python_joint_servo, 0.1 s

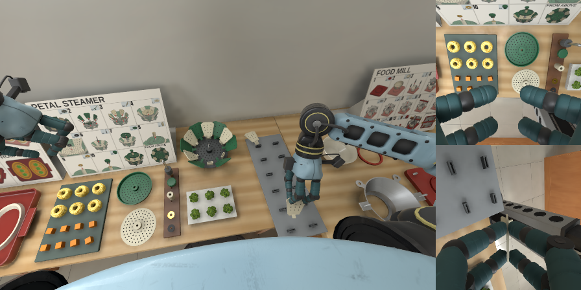R joints 39 76 -56 133 -78 101 65, 215 -249 172, -56 8 -82, -81 13 57, 0, tips 18 -8 130, 19 7 131, -19 7 131, -19 -8 131. L joints 100 82 -81 124 -78 105 -46, 368 322 322, 0 0 -100, 0 -100 0, 20, tips 19 18 109, 19 -18 109, -19 -18 109, -19 18 109. Torso joints 776. Base. Head -9 57. Camera 121 -10 643, 53 -8 -84, -15 -99 0
right.servo_j([0.682, 1.329, -0.978, 2.322, -1.363, 1.771, 1.141])
right.gripper.move(0.000)
right.move_thumb(0.018, -0.008, 0.130)
right.move_index(0.019, 0.007, 0.131)
right.move_middle(-0.019, 0.007, 0.131)
right.move_ring(-0.019, -0.008, 0.131)
left.servo_j([1.751, 1.428, -1.422, 2.160, -1.363, 1.827, -0.810])
left.gripper.move(0.020)
left.move_thumb(0.019, 0.018, 0.109)
left.move_index(0.019, -0.018, 0.109)
left.move_middle(-0.019, -0.018, 0.109)
left.move_ring(-0.019, 0.018, 0.109)
torso.move(0.776)
base.move(0.000, 0.000, 0.000)
head.move(-0.152, 0.998)

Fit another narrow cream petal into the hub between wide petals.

right.servo_j([0.712, 1.265, -0.948, 2.197, -1.304, 1.731, 1.274])
right.move_thumb(0.018, -0.004, 0.129)
right.move_index(0.019, 0.000, 0.127)
right.move_middle(-0.019, -0.002, 0.127)
right.move_ring(-0.019, 0.000, 0.128)
left.servo_j([1.751, 1.429, -1.422, 2.161, -1.363, 1.827, -0.810])
left.move_ring(-0.019, 0.018, 0.110)
head.move(-0.150, 0.998)
